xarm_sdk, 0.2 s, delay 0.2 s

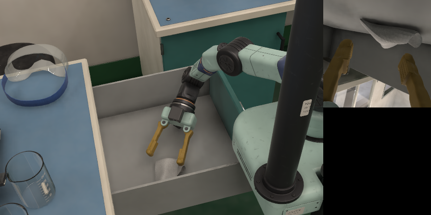R 208 302 49, -71 56 -42, -61 -79 0, 70. Camera -449 408 889, 70 -11 -71, -23 -97 -7
arm.set_servo_cartesian([208.1, 302.3, 48.5, 179.8, 64.9, -38.1])
arm.set_gripper_position(591)

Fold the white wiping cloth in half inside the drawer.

arm.set_servo_cartesian([214.8, 300.5, 66.7, 185.7, 64.8, -30.0])
arm.set_gripper_position(616)
